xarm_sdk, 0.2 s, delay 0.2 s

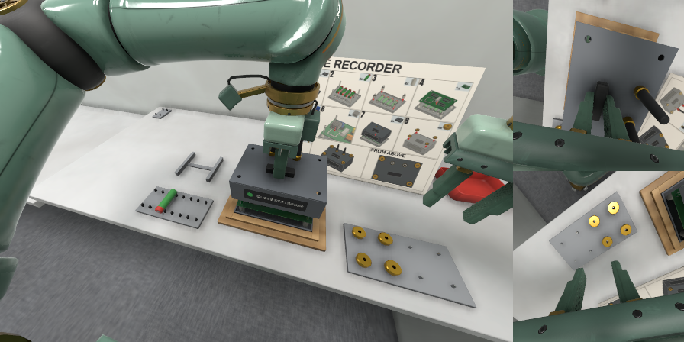R 452 -218 972, 0 0 -100, 34 94 0, 38. L 474 42 961, -1 0 -100, 100 0 -1, 15. Base. Camera 235 22 1187, 68 19 -70, 27 -96 0
right.set_servo_cartesian([451.6, -217.9, 972.5, 179.9, 0.1, 159.9])
right.set_gripper_position(295)
left.set_servo_cartesian([474.2, 41.5, 961.0, -179.6, -0.2, 90.0])
left.set_gripper_position(118)
base.move(0.0, 0.0, 0.0)

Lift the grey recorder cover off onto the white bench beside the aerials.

right.set_servo_cartesian([451.5, -217.9, 972.5, 179.9, 0.1, 159.9])
left.set_servo_cartesian([474.2, 41.9, 972.6, -179.8, -0.1, 90.0])
left.set_gripper_position(0)
base.move(0.2, -0.2, 0.0)
